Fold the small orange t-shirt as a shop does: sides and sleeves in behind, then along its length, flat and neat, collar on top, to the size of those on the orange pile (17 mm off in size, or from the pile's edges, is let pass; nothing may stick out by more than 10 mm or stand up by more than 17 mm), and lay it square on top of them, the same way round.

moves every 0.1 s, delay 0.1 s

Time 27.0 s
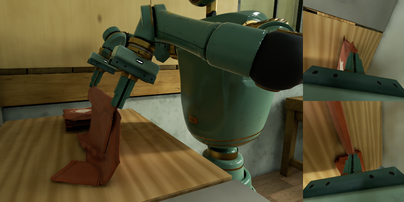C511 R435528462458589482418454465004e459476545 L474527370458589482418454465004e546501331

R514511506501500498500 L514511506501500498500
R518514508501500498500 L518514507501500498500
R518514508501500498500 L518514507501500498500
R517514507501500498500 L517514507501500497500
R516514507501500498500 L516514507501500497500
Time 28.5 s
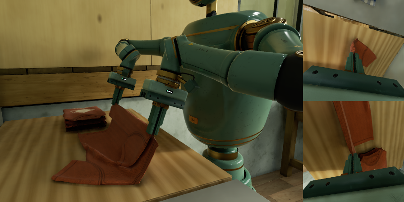C511 R457550472470594487413467463004e460485549 L496549380470594487413467463004e556510330

R512514505501500498500 L511513505501500498500
R511513505501500497500 L511513505501500498506
R510513505501500497500 L511513504501500497500
R510513504501500497500 L511513504501500497500
R510513504501500498500 L510513504501500497500
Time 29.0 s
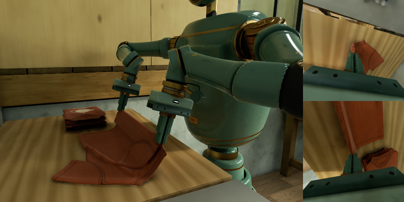C511 R462557474474596489412472463004e461489549 L502556382474596489412471463004e559513330

R510512504502500498500 L510513504501500497500
R510512504502500498500 L510512504501500498500
R509512504501500497500 L510512504501500498500
R509512504501500497500 L509511504501500497500
R508511504 L509511504501500497500
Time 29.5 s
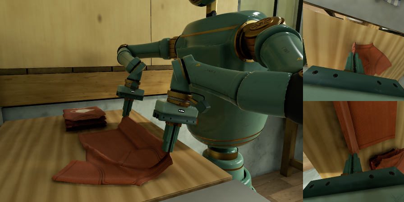C511 R467564476478597491411476462004e460493549 L506563384478597490411476462004e561516331

R508511504501500498500 L508511504501500498500
R508511504501500497500 L508511503501500498500
R508511504 L508510503501500498500
R507510503501500498500 L507510503501500498500
R507509503501500498500 L507510503501500498500
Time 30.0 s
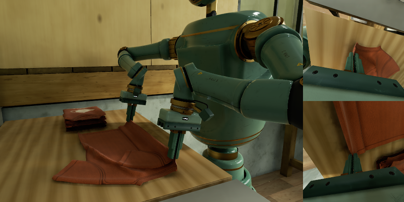C511 R471570478482598492410480461004e461496548 L510568386482598492410480462004e563519331

R506509503501500498500 L507509503501500498500
R504506502 L505506502501500498500
R502502501500500499500
hold
hold
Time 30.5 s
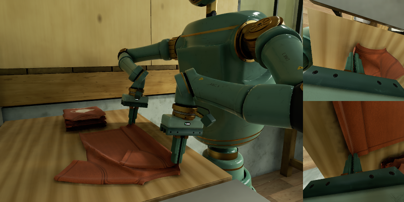C511 R472573478484598493409483461004e461498548 L512571386484599493409483462004e564520332

hold
hold
R500500500
R500500499
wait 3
R503499502501500499534 L503499501500500499534
R506499503501500498500 L506499502501500498500
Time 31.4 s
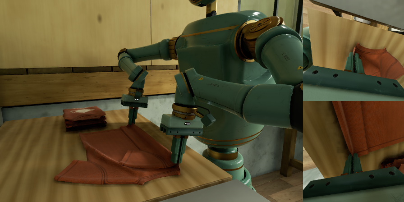C511 R472573478484598493409483461004e461498548 L512571386484599493409483462006e564520332

R507500503501500497500 L507500503501500497500
R506500503501500497500 L506500503501500497500
R505500502502500497500 L505500502501500497500
R504499502502500497500 L504499502502500497500
R504497501501500497500 L504498501501500497500
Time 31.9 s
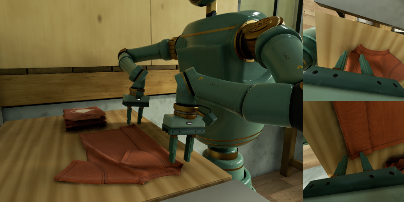C511 R475573479489599496409488461038e461498548 L515571388489599495409488461038e564519331

R503496501e499494500 L503496501501500498500
R502493501501500498500e499493499 L502493501501500498500
R501490501501500497500e500493500 L501490501501500498500
R500486500501500497500 L499486500501500498500
R498483499501500498500 L497483499501500498500
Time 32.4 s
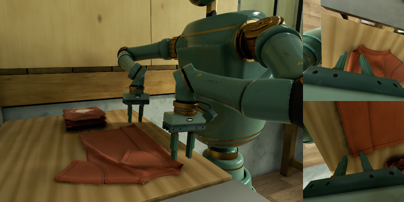C511 R476569480494600497408493461038e460494548 L516568388493600497408493461038e562517331

R495477498501500498500 L494477497501500497500
R493475497501500498500 L494475497
R495483498 L496483498
hold
L500499500
